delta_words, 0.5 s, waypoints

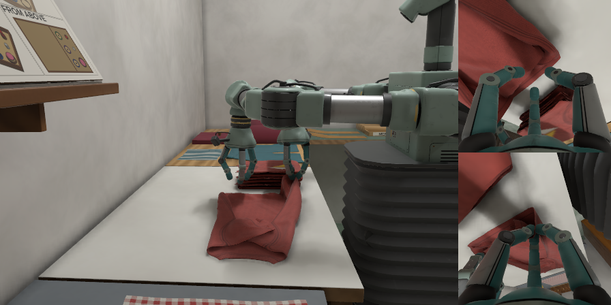R 187 294 1127, 0 98 -20, 37 -18 -91, 0, tips 0 -6 147, 7 5 148, -8 4 148. L 23 299 1130, -5 100 -1, -92 -4 39, 39, tips 0 28 146, 24 -14 146, -24 -14 146. Base. Camera 368, 0 20 98, 100 2 0

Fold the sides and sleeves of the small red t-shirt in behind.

R left 22 down 8 away 7 tipaway 9 cw 16 tipright 5 open 31t500525484i469482474m529484476 L left 21 up 9 away 4 cw 12 tipleft 2 open 1i500500500m500500500 B500500500
